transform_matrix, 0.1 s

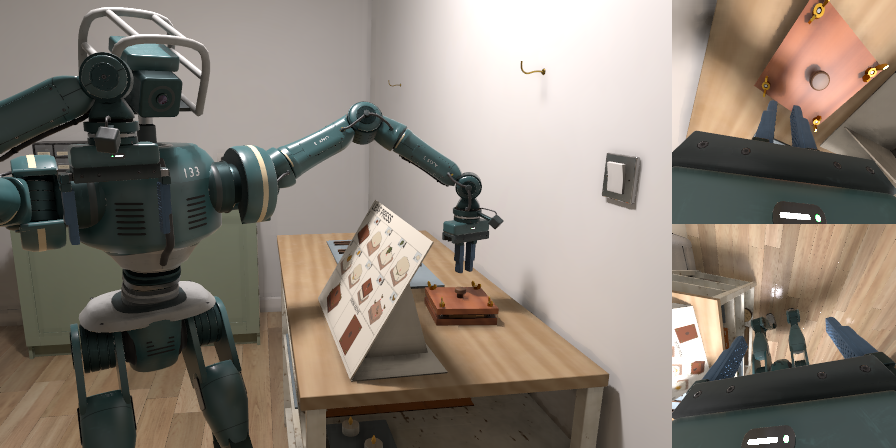R 397 -125 334, 0 0 -100, 0 -100 0, 110. L 263 699 102, 0 0 -100, -9 -100 0, 20. Base. Camera 1178 -250 516, -83 51 -23, 53 85 0
right matrix: 1.000 0.000 0.000 0.397 0.000 -1.000 0.000 -0.125 0.000 0.000 -1.000 0.334; gripper: 0.110
left matrix: 0.996 -0.091 0.005 0.263 -0.091 -0.996 0.002 0.699 0.005 -0.002 -1.000 0.102; gripper: 0.020
base: 0.000 0.000 0.000

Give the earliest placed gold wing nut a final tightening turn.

left matrix: 0.998 -0.065 -0.004 0.235 -0.065 -0.998 0.000 0.657 -0.004 0.000 -1.000 0.108
